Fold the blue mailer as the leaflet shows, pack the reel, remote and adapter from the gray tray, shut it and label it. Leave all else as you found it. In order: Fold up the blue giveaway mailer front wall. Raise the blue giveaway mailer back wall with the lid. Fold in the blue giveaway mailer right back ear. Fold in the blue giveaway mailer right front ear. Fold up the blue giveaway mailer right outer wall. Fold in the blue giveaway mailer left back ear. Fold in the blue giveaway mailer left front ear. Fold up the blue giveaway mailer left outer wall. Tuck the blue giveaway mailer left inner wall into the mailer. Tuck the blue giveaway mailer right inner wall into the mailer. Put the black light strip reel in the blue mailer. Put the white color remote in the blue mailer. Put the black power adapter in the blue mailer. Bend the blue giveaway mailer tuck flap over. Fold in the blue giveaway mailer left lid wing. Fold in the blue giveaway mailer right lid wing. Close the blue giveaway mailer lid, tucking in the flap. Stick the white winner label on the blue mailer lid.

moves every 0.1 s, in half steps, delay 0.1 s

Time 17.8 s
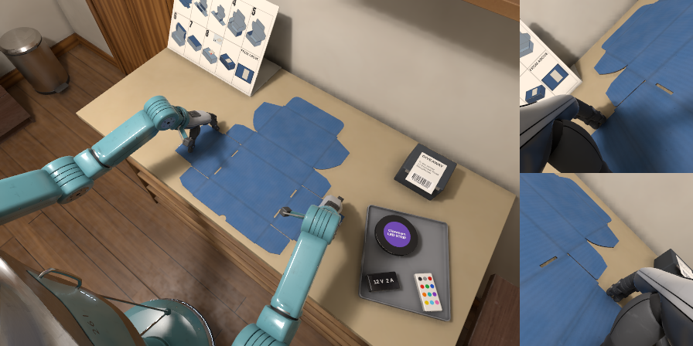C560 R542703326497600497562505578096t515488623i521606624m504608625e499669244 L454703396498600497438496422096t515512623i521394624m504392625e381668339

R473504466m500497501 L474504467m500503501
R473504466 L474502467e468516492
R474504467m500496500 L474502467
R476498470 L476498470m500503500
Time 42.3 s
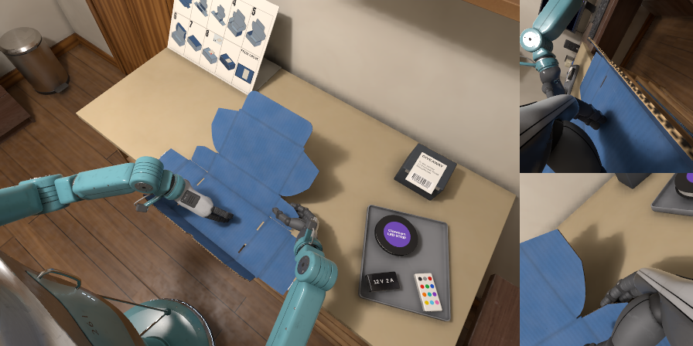C560 R517695328437536569573559536052t515513624i521580625m504580625e496679220 L465704337523592531415503553096t515513622i521395624m504393625e366675334

R476478463519486492500
R473482466525484493500
R470486472528484493500
R471490480529484492500i500498500
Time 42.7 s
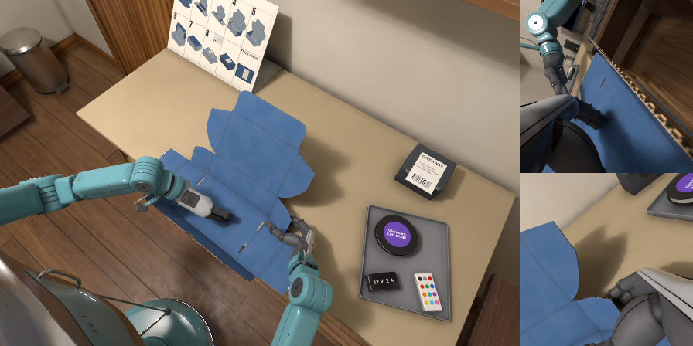C560 R512691320433530568572549550053t515513624i521582625m504581625e492681210 L465704337523592531415503553096t515513622i521395624m504393625e366675334

R469488494528482493500 Li502515504
R467486506523482494500
R466488525515486496500i500497500
R464494539504488499500 Lt507495500i502515503
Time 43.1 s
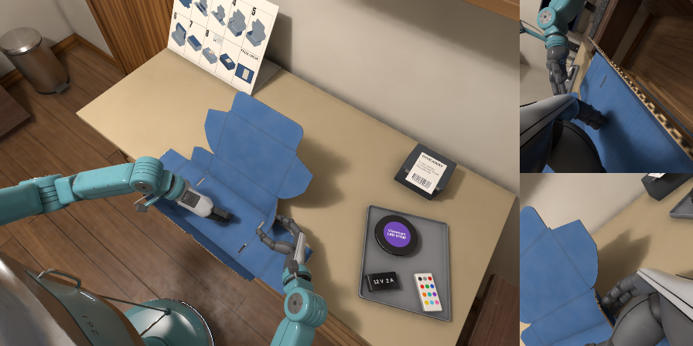C560 R505688318426521564567534566053t515513624i521581625m504580625e489682209 L465704337523592531415503553096t515513622i521395625m504393625e366675334

R469500548500490500500 Lt506495500
R478506540i501498500
R512506503i501499500 Lt506494501
R547502460 Lt505494501
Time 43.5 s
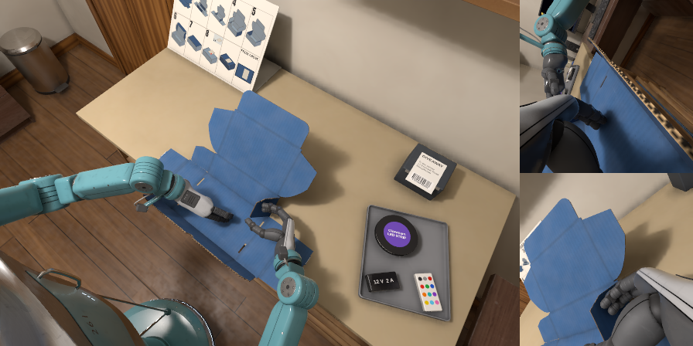C560 R499688326423521560563533570052t515513624i521579625m504580625e490682214 L465704336523592531416503553096t515513621i521396624m504393625e366675334

R564500436i500501500 Lt506494502
R562500430500500500500 Lt504494501
R545506428505504493500i499502500
R526516426509510485500 Lt505494502
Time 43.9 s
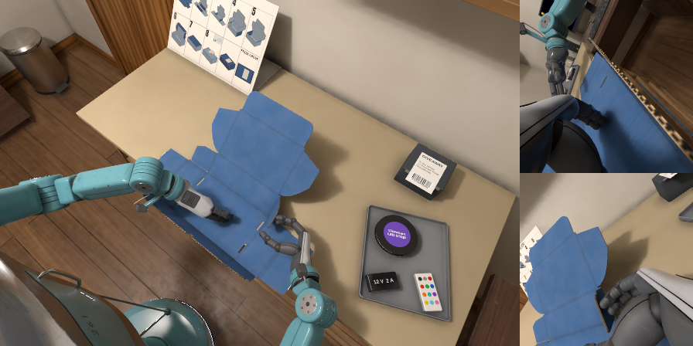C560 R511687313424521561564532569052t515513624i522579625m504580625e493680204 L465704336523592531415503553096t515513621i521396625m504393625e366675334

R506522431511514478500
R493524439511516476500
R482524445513516474500
R476524447514516473500
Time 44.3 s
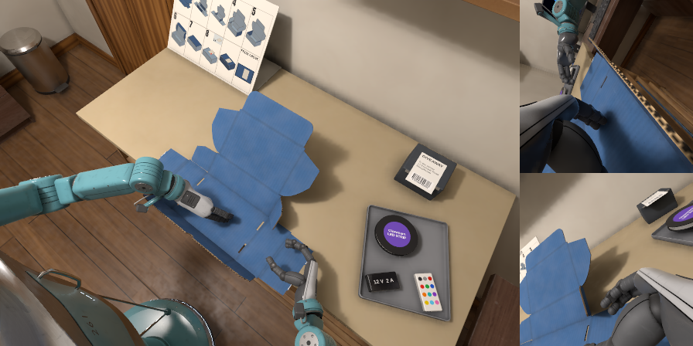C560 R512692298434527570575516564053t515513624i521580625m504580625e481682189 L465704336523592531415504553096t514513622i521397625m504393625e366675334

R471526451516516475500
R470528452516516475500e402510470
R466526451513516474500e394506477 Lt505494501
R458524454511514476500
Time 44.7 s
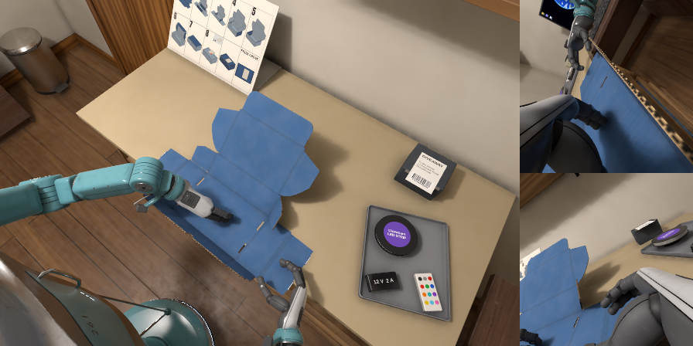C560 R507697288449530581583493555053t515513624i521580625m504580625e460683181 L465704336523592531415503553096t514513622i521397625m504393625e366675334

R445516495507508487500
R441506539e478498497
R474488554498498501500e533500499
R513478548497494505500
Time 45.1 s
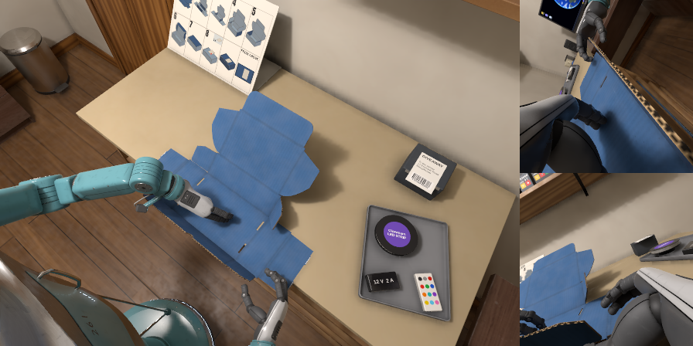C560 R496699289456531584585484550053t515513624i521580625m504580625e454683181 L465704336523592531415503553096t514512622i521396625m504393625e366675334

R531480552493490511500
R529490559491486515500
R517492563491484515500t500501500
R501490563490482513500t500502500
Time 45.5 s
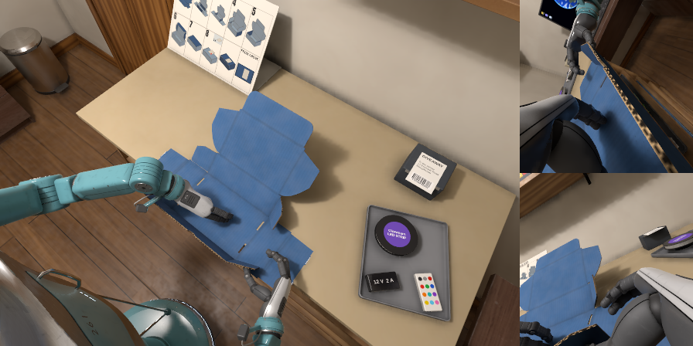C560 R501696299447531579582493557054t515512624i521580625m504580625e468685189 L465704336523592531415503553096t514513622i521396625m504393625e366675334

R482486555492480509500
R468486543495478504500
R455490533498480501500t501502500 Li503514503
R455494523500484500500
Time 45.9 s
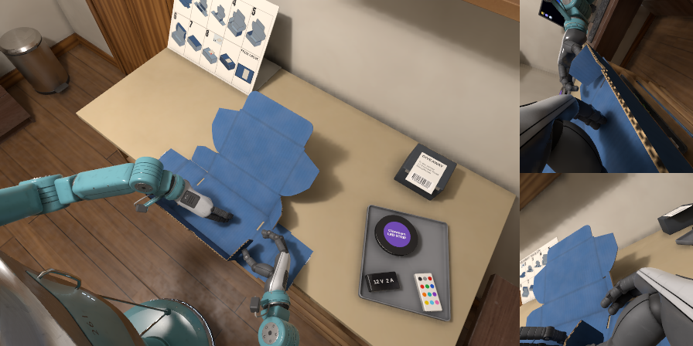C560 R496693309434531568572500569052t514513624i521580625m504580625e475686197 L465704336523592531415503553096t514513622i521396625m504393625e366675334

R490496490t502501501
R532500454
R555500434
R555500431501504502500
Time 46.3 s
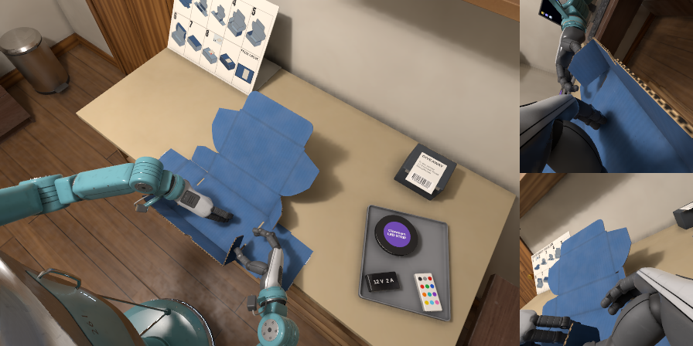C560 R496692304431531565568500573051t516514625i521580625m504580625e478684191 L465704336523592531415503553096t514513622i521396625m504393625e366675334

R540502432502512503500t499499499
R525506434502522503500
R508510443505530503500e427498453
R495512453505532503500e413500462
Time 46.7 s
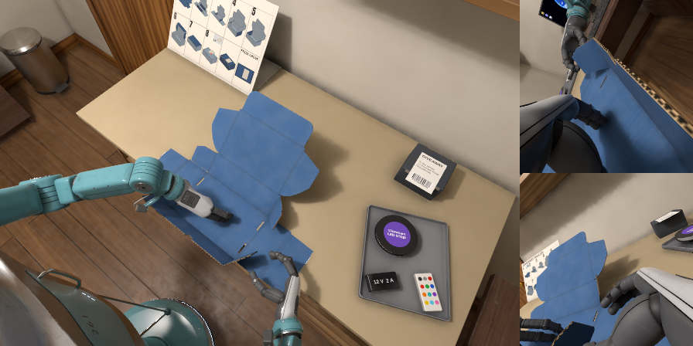C560 R503692290438529573576500565052t515514624i521580625m504580625e470681180 L465704336523592531415503553096t514513622i521396625m504393625e366675334

R486512460504532505500e411496471
R485510466504528505500
R491508482504518502500
R498504497
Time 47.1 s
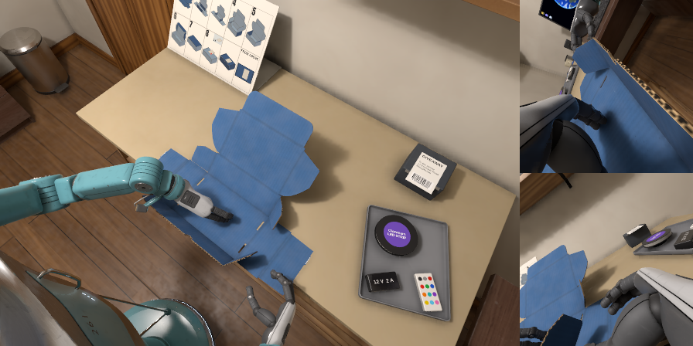C560 R501694282455525586588500547052t515513624i521580625m504580625e454680176 L465704336523592531415503553096t514512622i521396625m504393625e366675334

hold
R501502502
hold
hold
hold
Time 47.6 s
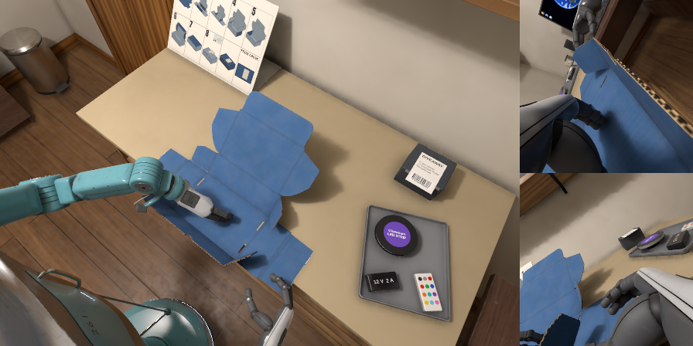C560 R501694282456524586589500546052t515513624i521580625m504580625e453680176 L465704336523592531415503553096t514512622i521396625m504393625e366675334

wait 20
R490520485505510503500t500504500i500496500m500496500
R481538469512522506500t500510500i500490500m500490500e420496505
R482550471516526508500t500512500i500488500m500488500e409500524
R488554484519524508500t500511500i500488500m500488500e419506546
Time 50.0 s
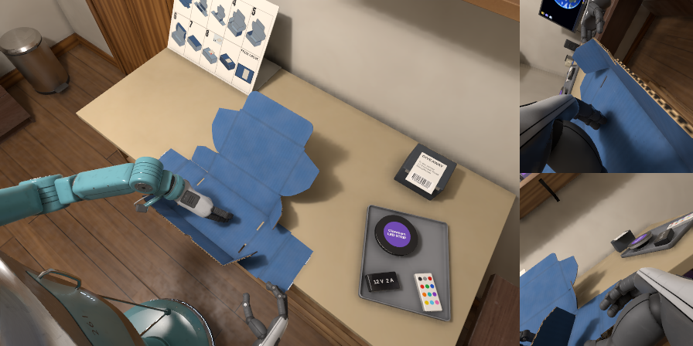C560 R499700277466516593594500534035t515521624i521572625m504572625e440680177 L465704336523592531415503553096t514512622i521396625m504393625e366675334

R492558499521522507500t500509500i500488500m500488500e437514563
R496560511519520505500t500509500i500495500m500495500e461518567
R504546527515514503500t500502500i500495500m500495500e490518554 Li502514503
R510528541508508501500t500503500e513518538
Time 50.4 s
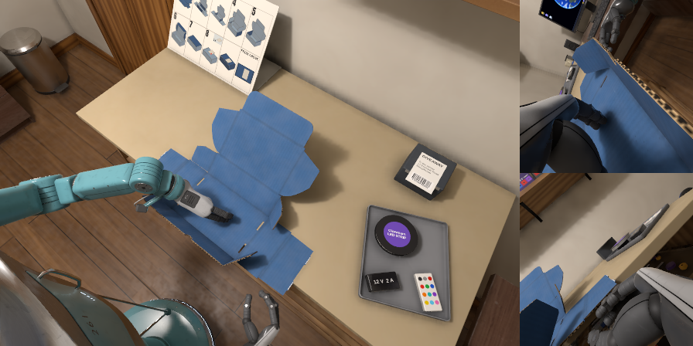C560 R499711280480500598598500520015t515531624i521561626m504561625e431683190 L465704336523592531415503553096t514512622i521397625m504393625e366675334

R519514549t500499500i500499500m499500500e533518522
R524502550t501509498i500494498m500498499e541516513
R517478538498500501500t500501500i500499500m500499500e527506499
R504458525t500504499i500497499m500498499e516498482
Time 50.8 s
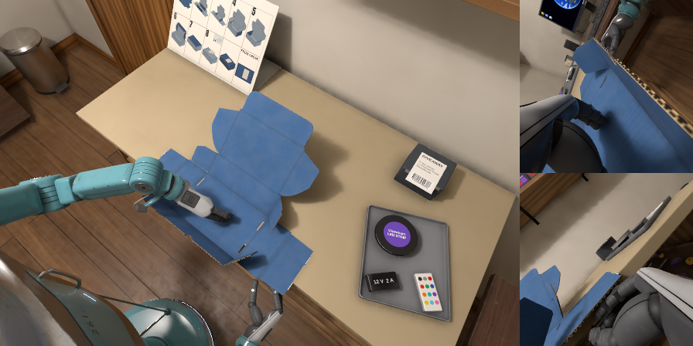C560 R502711288480500598598500520008t516535623i521557625m504559625e438686194 L465704336523592531415503553096t514512622i521397625m504393625e366675334

R499450524500494500500t501511496i500493497m500496498
R501454533500484500500t502519493i500488495m500493497
R501460540499474498500t501511496i500493498m500496499
R500464541496468498500t501505498i500497499
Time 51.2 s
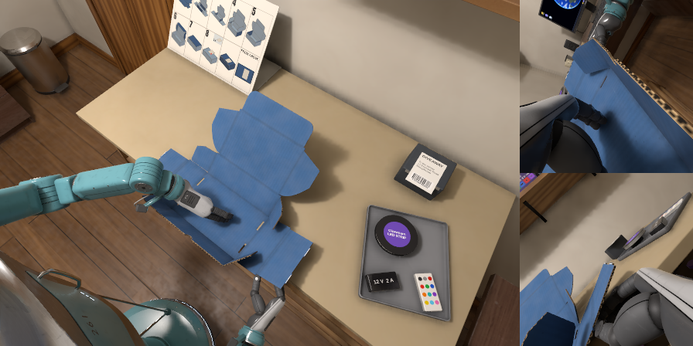C560 R502701294471500596596500529000t516544621i521553623m504554622e449686187 L465704336523592531415503553096t514512622i521397625m504393625e366675334

R495470542490466497500t499490504i500507503m500506503
R496474539486468496500i500507502
R491476540485468491500
R484476544484470490500t501494501
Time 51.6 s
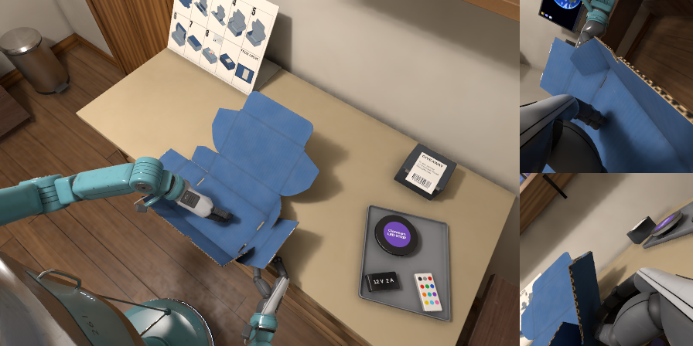C560 R499695302449509585586500552007t514537624i521559625m504559625e477680183 L465704336523592531415503553096t514512622i521397625m504393625e366675334

R474480544484478490500t501495501
R465486543485488491500t502497501
R460498540488496492500
R461508534489500493500t503498501
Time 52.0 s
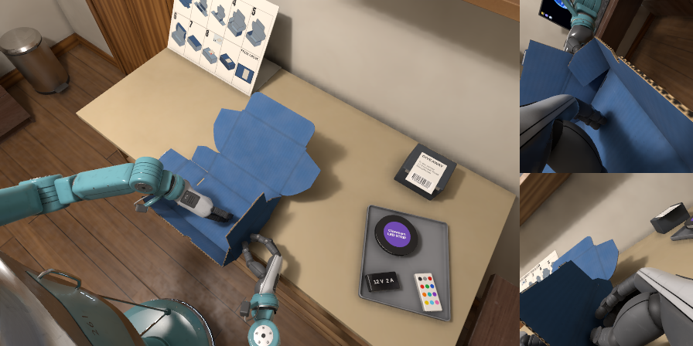C560 R492692310441521578580500560011t514534624i521560625m504559625e503667188 L465704336523592531415503553096t514512622i521397625m504393625e366675334

R472510522 Li503513503
hold
R491504507498498501500t503497501
hold
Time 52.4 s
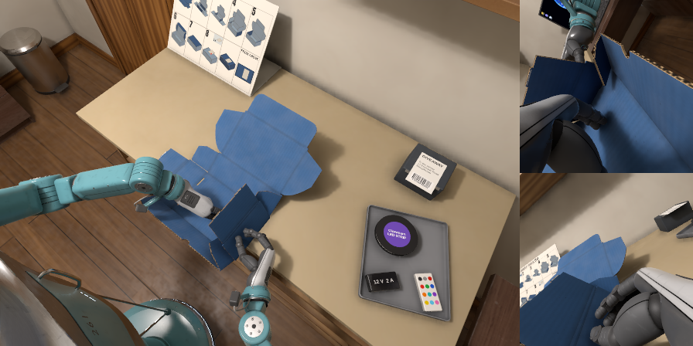C560 R490693312442525577580500560009t515535624i521560625m504559625e508664192 L465704336523592531415503553096t514512622i521397625m504393625e366675334

hold
R495504507500500500500t502496501
R506502498496502508500t502491501i500504500m500505500 Lt502485504i501512503m500505500
R530500476488506527500t502483500i500509500m500510500 Lt501480503i500514501m500510500
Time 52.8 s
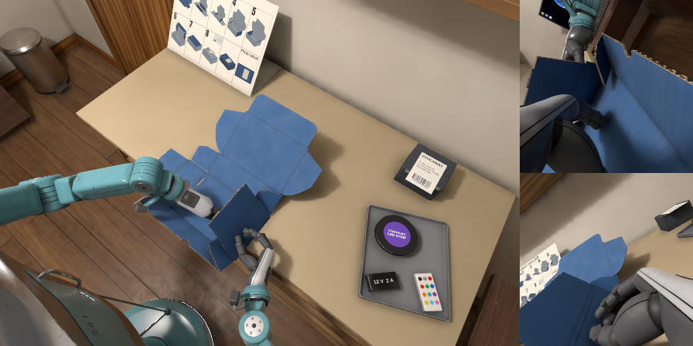C560 R490693312442525577580502560012t516534624i521561625m504561625e509663192 L465704336523592531415503553096t514512622i521397625m504395625e366675334

R552498456485506532500t501476500i500514500m500515500 Lt501479503m500512500
R566494448492500512500t500473498i500517500m500517500 Lt502481502i501515501m500512500
R567490449500492490500t499472497i500518500m500517500 Lt504484502i502517502m500512500
R568488451506486475500t498481498i500518500m500517500 L497506505498498504500t505484502i502518502m500512500
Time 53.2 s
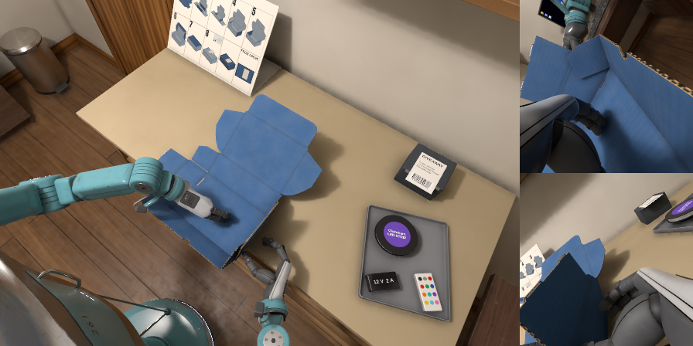C560 R504691300439525575579511561069t517499623i521583626m504583626e510656182 L465704336522592531415503553082t510503623i519400624m504412625e366675334

R570484450507482464500t499490500i500517500m500517500 L498462504492494503500i502518502m500505500
R566474448507476454500t500494501i500514500m500518499 L498420507487488503500t504488501i501515501m500505500
R550444457503470449500t499494501i500514499m500515500 L492398516476474499500i500503500m500504499
R533422471497466451500t499495500m500509500 L480408529463462499500t502479497i500512499m500511498e506488511
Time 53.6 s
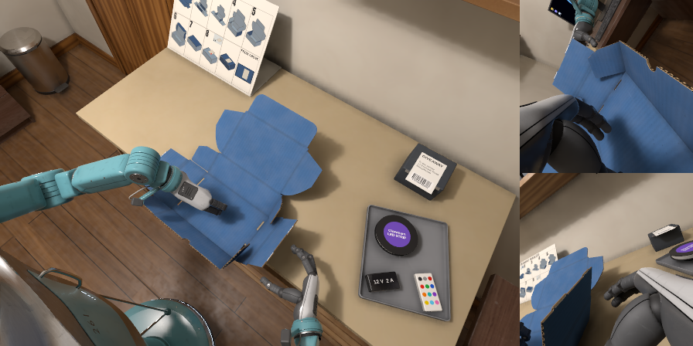C560 R515685291437540566568488572096t516491623i521601625m504602625e503658175 L464690338519595523410507544056t515488625i521417625m504419625e369672338

R516412488491462451500 L467430542458454498500t500500499i500503500m500501500
R495416504489462450500 L460450550455454498500t500493499i500507499m500502500
R473424527490462452500 L455464553455454498500t499509501i500497500m500496501
R455434546490462452500 L454474557455454498500i500497500
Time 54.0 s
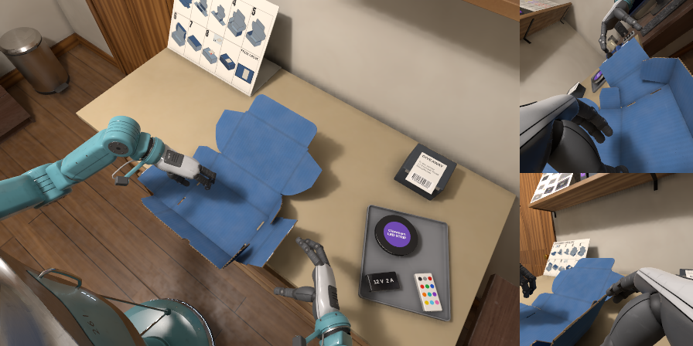C560 R515669290441567545538474589096t515488623i521606624m504606626e515643178 L456678346518598497402518507043t515481624i521424625m504422625e365672339

R442446562491462451500 L455486556455454498500
R431460570491462451500 L455494556453454499500
R426480574491462451500 L456502558454454500500
R424500575490462449500 L457506562456454499500
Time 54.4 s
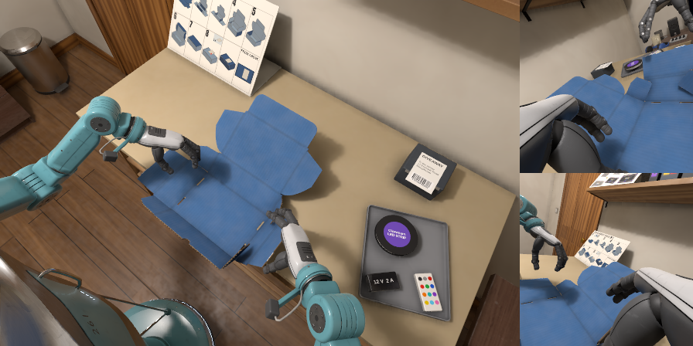C560 R502662303460588525501473596096t515488623i521606624m504606626e522646199 L447676357524593471406515468052t515487625i521420625m504420625e358673338

R420520576490462449500 L461508564458454498500
R419534578491464451500 L463508563456454496500
R420554576493464452500 L467510562455454498500e495508491
R425572570493468459500 L475512561456452499500
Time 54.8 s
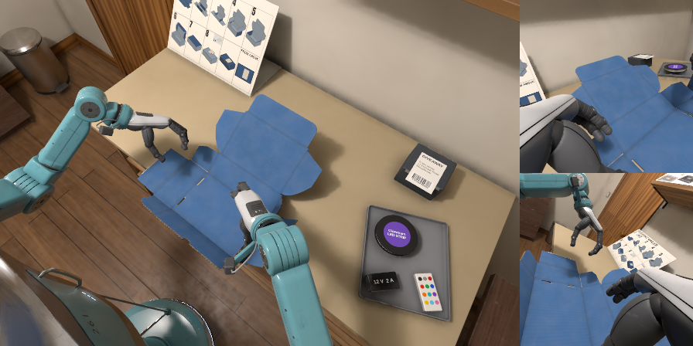C560 R486669319489599511467486593096t515488623i521606624m504606626e521650227 L439677370539579453423500436052t515487625i521420625m504420625e354674336

R442592556496476470500 L481514556456452499500
R461606538497486480500 L487514548458454498500
R473618521498492488500 L499516537458454498500
R480614511501496494500 L508524529456454499500
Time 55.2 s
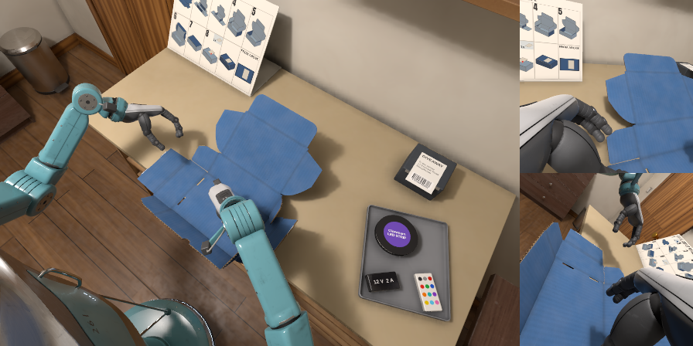C560 R477691328505600507453496588096t515488623i521606624m504606626e513657239 L437679380558562447449477418052t515487625i521420625m504420625e356676334

R490580503 L514538524455454498500
R497542500 L520552522455454498500
R502522499 L524564524456454499500
R502522496 L525564521460458498500
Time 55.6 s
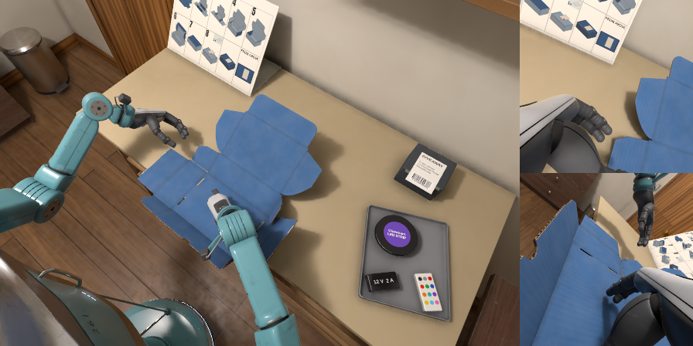C560 R475702329506599508453496588096t515488623i521606624m504606626e510662237 L442689386576543451476449418052t515487625i521420625m504420625e362679330

R503522498 L516542513476474499500
R502520499 L505516503493490501500
R503522498
hold
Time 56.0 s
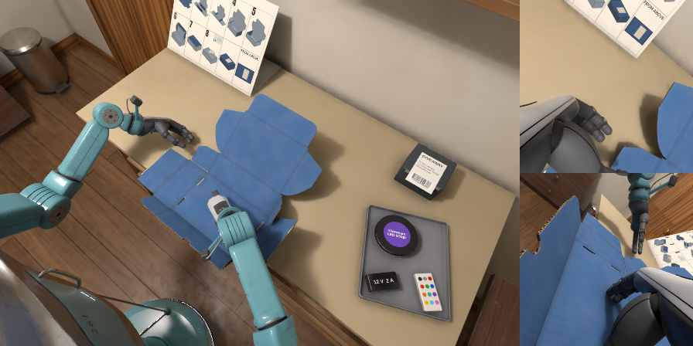C560 R475704329507599508453496588096t515486622i521606624m504606625e509662238 L444694388582538456486440421052t515487625i521420625m504420625e364680328

Rt501503501
hold
Rt501504501
hold
L502500503
Rt501505502
hold
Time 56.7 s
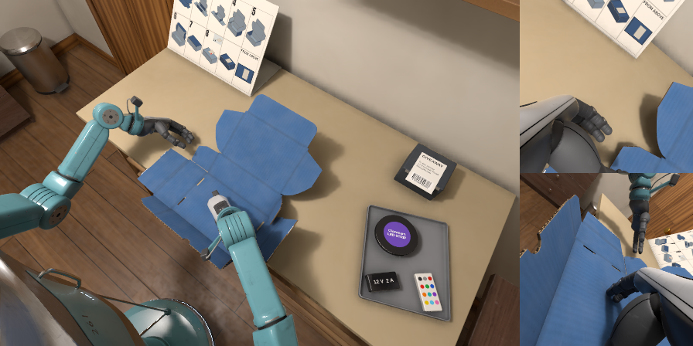C560 R475704329507599507453497588096t515486622i521606624m504607625e509662238 L444694388582538456486440421052t515487625i521420625m504420625e365680328

hold
Rt501506502
L503500500
L517504492
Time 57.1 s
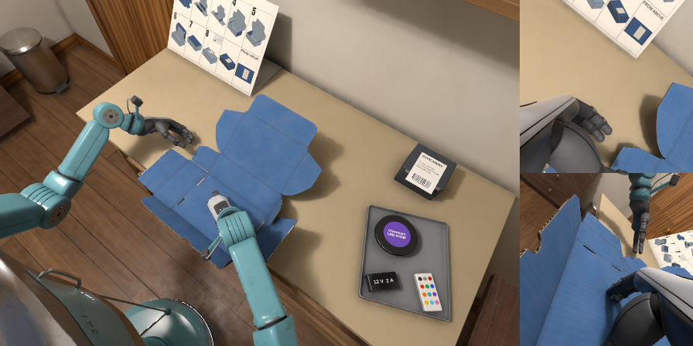C560 R475704329507599508453497588096t515487623i521606624m504607625e509662238 L444693388582538456486440421052t515487625i521420625m504420625e365680328

L538510477
L555514466e520506484
Rt502506502 L560514463e514504489
L537506463503502498500e500508487
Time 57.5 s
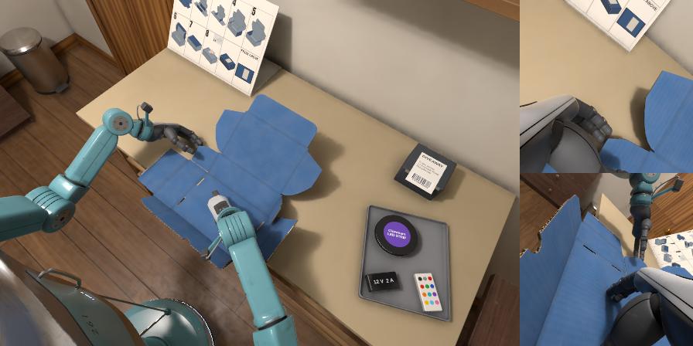C560 R475704329507599508453497588096t515487623i521606624m504607625e509662238 L454696382582538456486440421052t515487625i521420625m504420625e368681326

Rt502506502 L500492464504506492500
L474484464507510487500
Rt502507502 L468480466511512481500
L474480470514514479500
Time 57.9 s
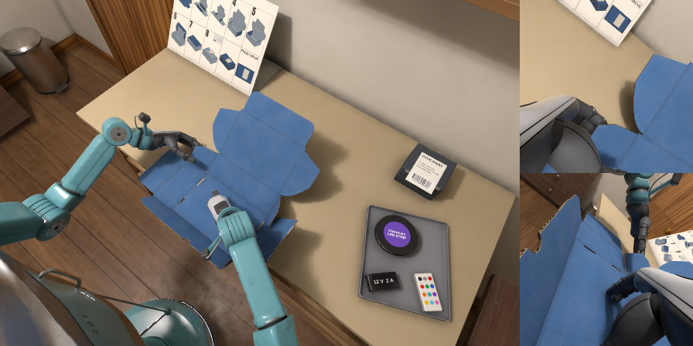C560 R475704329507599508453497588096t515487623i521606624m504607625e509662238 L451693374582533453476447419053t515487625i521419625m504420625e362684320

L480484472514516476500
Rm499498500 L490488472513516474500i500502500
L500488472513516474500
Rt501508502 L518488471511516478500
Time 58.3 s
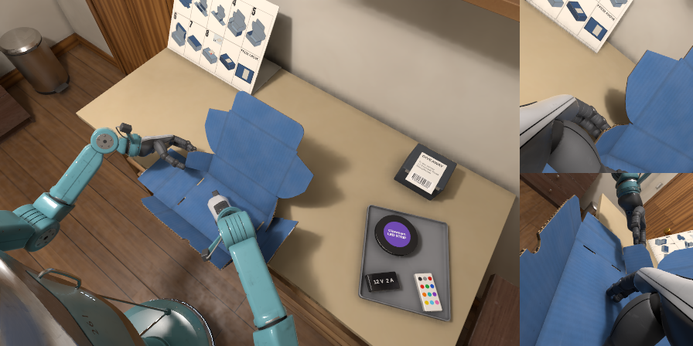C560 R475704329507599508453497588096t515486623i521606624m504607625e509662238 L448689367581524447458461418053t515487625i521418625m504420625e357686315

L533488471506514488500
L546492474502512496500e520496509
Rt502509503m500498501 L551498480502510499500i500502501e517492522
L518504503500508500500e498490527
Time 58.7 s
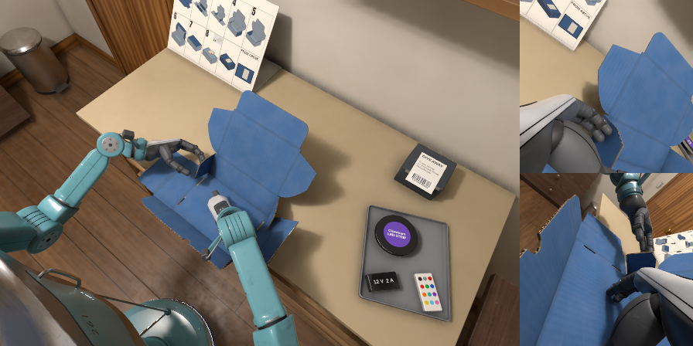C560 R475704329507599507453497588096t515487623i521606624m504607625e509662238 L457687361577521440448467421052t515487625i521420626m504420625e360686316

Rt502509502 L466504537i501501500e475488530
L425504550500500500500
Rt502509502m500497501 L409504537503498500500
L411512507512494498500i500499500
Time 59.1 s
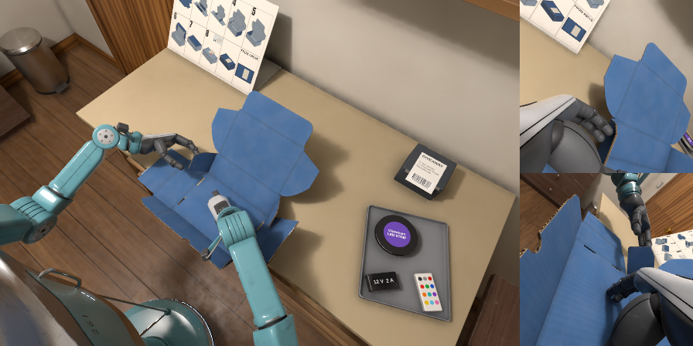C560 R475704329507599507453497588096t515487622i521606624m504607625e509662238 L444688369577522440448467421052t515487625i522421625m504420625e352684320

L419522475522488493500
L428530458529482492500i499499500
Rt501508502 L437532456531482491500
Rt501507501 L444532458531482491500
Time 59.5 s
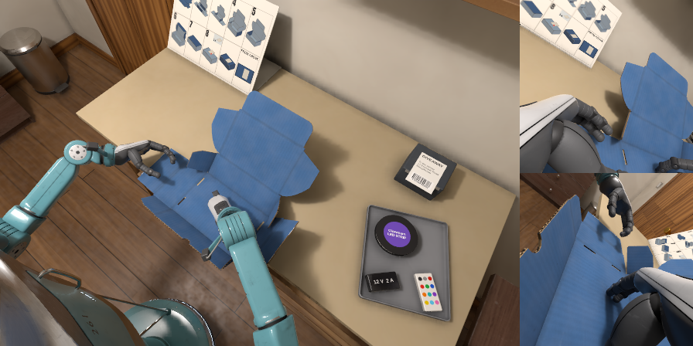C560 R475704329507599507453497588096t515487622i521606624m504607625e509662238 L428693362584528454456486411052t515487625i521420626m504420625e339687302

Rt501506501 L446532458531482491500
L446532458532482492500
Rm500496501 L448534457532482492500e471484408
L480528452525486493500e465478436
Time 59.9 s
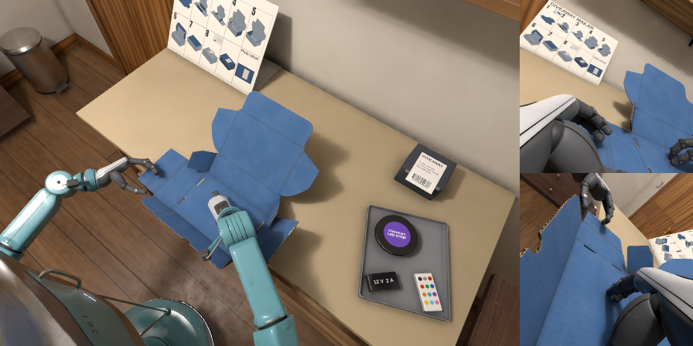C560 R475704329507599507453497588096t515487622i521606624m504607625e509662238 L417700354591531474469511406052t515487625i521420625m504420625e333686280

L529516446e468482472
Rm500496500 L551496467e476490514
L545476508496504501500
L538468539491508502500
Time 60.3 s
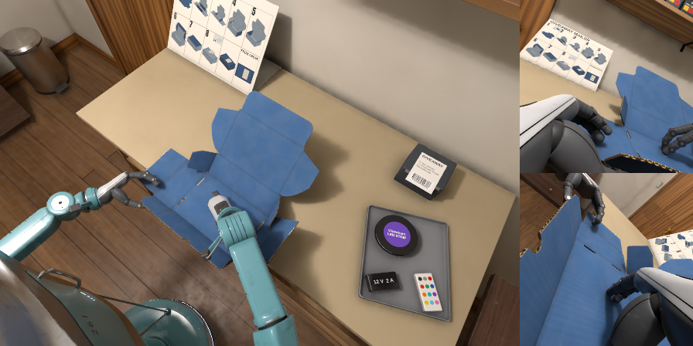C560 R475704329507599507453497588096t515487622i521606624m504605625e509662238 L424699348592531477471515405053t515487625i521420625m504420625e328683281

L543472545487512506500
L551480536485514507500t501499500
L559482522482518507500t501498500
Rm501498501 L557482501487520506500t502497500
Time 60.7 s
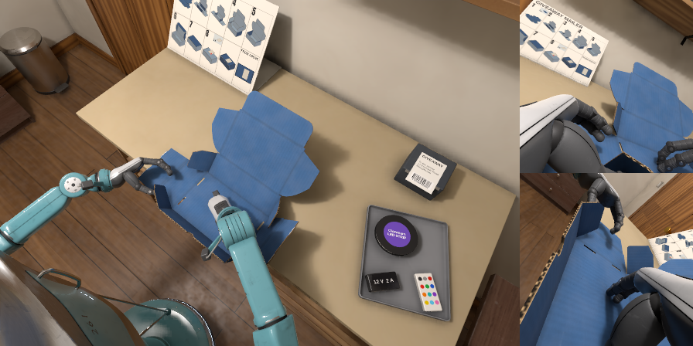C560 R475704329507599507453497588096t515487622i521606624m504605625e509662238 L434694354588531464461504408054t514488625i521420625m504420625e332685298

L551482480492522503500
Rt500506501m501499501 L544488462497520502500
L539494453498518501500
L512498473500512500500
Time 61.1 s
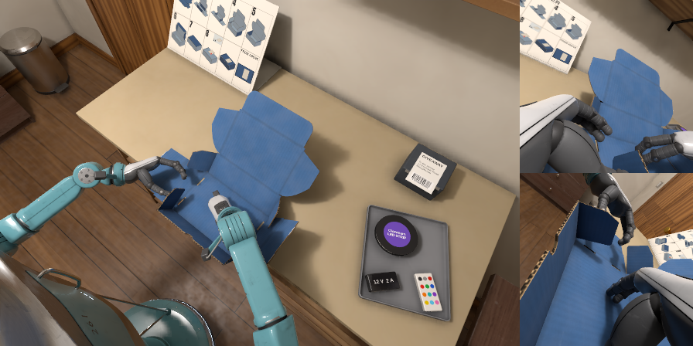C560 R476704329507599507453497588096t516487622i521606624m504606625e509662238 L443692347581531450447500415051t515485625i521420625m504420625e337685304

L466498509500506500500t502500499e478492505
L431500532
L422500534500498500500t501501500
Rm500499501 L423504525499490498500t499502500
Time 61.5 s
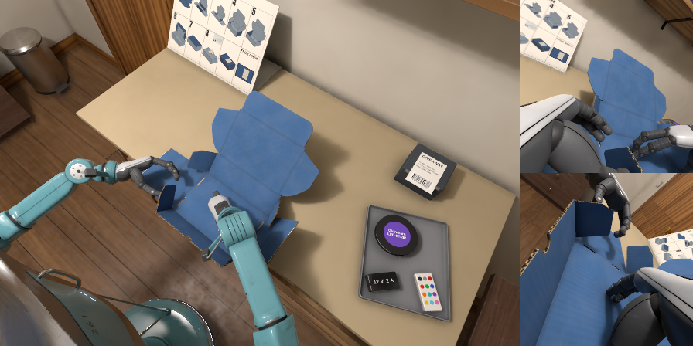C560 R476704329507599507453497588096t516487622i521606624m504606625e509662238 L432691351580531448446500416051t516485624i521420625m504420625e329683305

L428506516499480496500
L441510506498472494500t499501500
L455512498498470494500
L465514492498470494500
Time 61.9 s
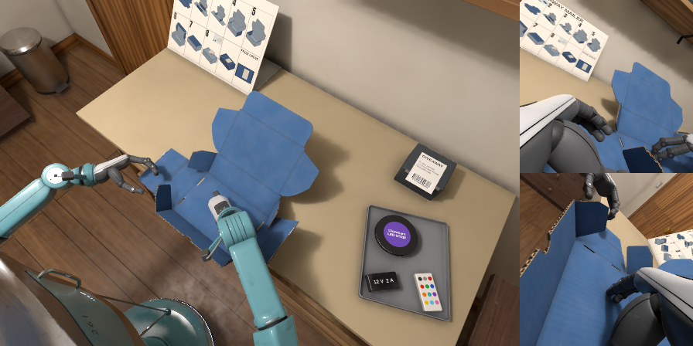C560 R476704329507599507453497588096t515487622i521606624m504606626e509662237 L419693353589528463462501408052t515487624i521420625m504420625e322681292

Rm501500500 L473514488496470495500
L481510489496476495500
Rm500500499
hold
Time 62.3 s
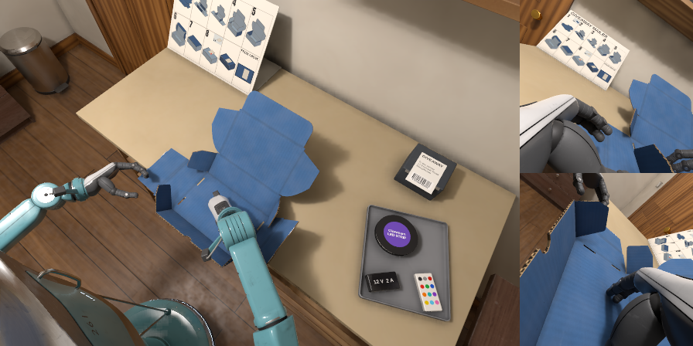C560 R476704328507599507453497588096t515487622i521606624m504606625e509662238 L414694351594524478477500403052t515487624i521420625m504420625e322680280

hold
Rt500506501
Rm500500501
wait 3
L501502502
Rm501500500
hold
hold
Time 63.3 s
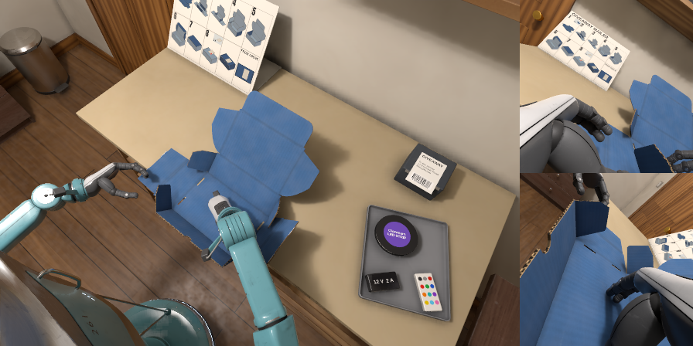C560 R476704328508599507453498588096t515487622i521606624m504606625e509662238 L415694351594524478477500403052t515487624i521420625m504420625e322680280

hold
R502520499502498503500
Rt499505501
hold
hold
hold
hold
Rm500501501
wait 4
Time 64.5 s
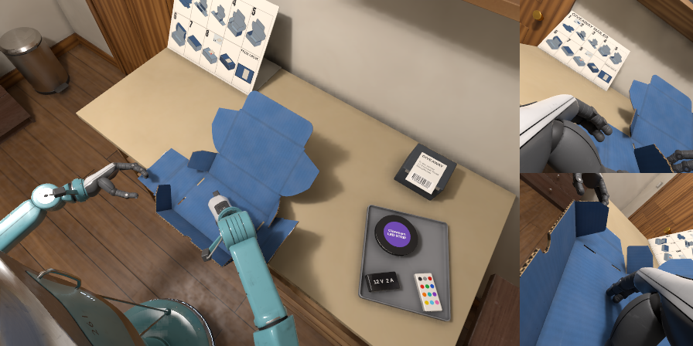C560 R476704328507599507453497588096t516487622i521606624m504606626e510662238 L415694351594524478477500403052t515487624i521420625m504420625e322680280

hold
L490518487499490493500t500497500i500503500m500503500
Rt498506501 L477536475497478487500t500491500i500509500m500508500e525498422
Rt498506501 L479550473496474482500t500488500i500512500m500512500e544502414
Rm501501499 L489556483498474481500t500489500i500513500m500512500e565508428
